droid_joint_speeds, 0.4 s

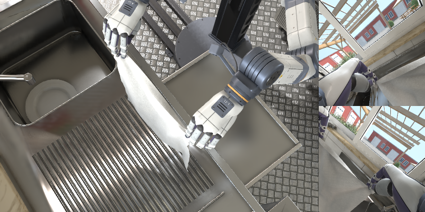R joints 122 8 -95 66 -109 60 -121, 701 67 1251, 42 13 -90, 89 16 43, 0, tips 13 48 124, 22 51 126, 4 54 129, -12 47 122, -28 48 109. L joints 95 40 -46 66 54 -73 14, 744 346 1254, 44 -2 -90, -90 2 -44, 0, tips 15 -45 123, 22 -50 126, 4 -48 126, -13 -47 121, -28 -49 109. Torso joints 627. Camera 964 425 2056, -26 -22 -94, -69 73 2

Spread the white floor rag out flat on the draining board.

[0.00, 0.00, 0.00, 0.00, 0.00, 0.00, 0.00, 1.00, 0.000, 0.000, 0.000, 0.000, 0.000, 0.000, 0.000, 0.000, 0.000, 0.000, 0.000, 0.000, 0.000, 0.000, 0.000, 0.00, 0.00, 0.00, 0.00, 0.00, 0.00, 0.00, 1.00, 0.000, 0.000, 0.000, 0.000, 0.000, 0.000, 0.000, 0.000, 0.000, 0.000, 0.000, 0.000, 0.000, 0.000, 0.000, 0.000]
